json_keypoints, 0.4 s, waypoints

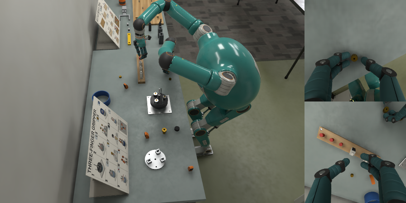R 518 -195 142, -1 0 -100, -49 87 1, 25, tips 0 -22 146, 12 20 147, -12 20 147. L 326 -159 24, 0 0 -100, -62 -78 0, 26, tips 0 22 145, 12 -21 147, -12 -21 147. Base. Camera 557 1068 1153, -6 -64 -77, -100 9 0
{"right": {"points": [519.2, -195.5, 261.7, 528.8, -215.2, 141.5, 506.4, -175.7, 141.8], "thumb": [0.0, -22.1, 145.9], "index": [11.5, 20.4, 146.6], "middle": [-11.5, 20.4, 146.6]}, "left": {"points": [326.6, -159.2, 143.8, 312.0, -176.9, 23.8, 340.4, -141.1, 23.7], "thumb": [0.0, 22.1, 145.1], "index": [11.5, -20.6, 146.7], "middle": [-11.5, -20.6, 146.9]}, "base": [0.0, 0.0, 0.000]}

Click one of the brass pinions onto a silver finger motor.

{"right": {"points": [518.8, -195.6, 262.0, 528.4, -215.1, 141.8, 506.2, -175.8, 142.1], "index": [11.5, 20.4, 146.7], "middle": [-11.5, 20.4, 146.7]}, "left": {"points": [326.5, -159.1, 132.8, 313.6, -174.9, 12.8, 338.8, -143.1, 12.7], "thumb": [0.0, 19.1, 145.1], "index": [11.5, -16.2, 146.3], "middle": [-11.5, -16.1, 146.4]}, "base": [0.0, -0.1, 0.000]}
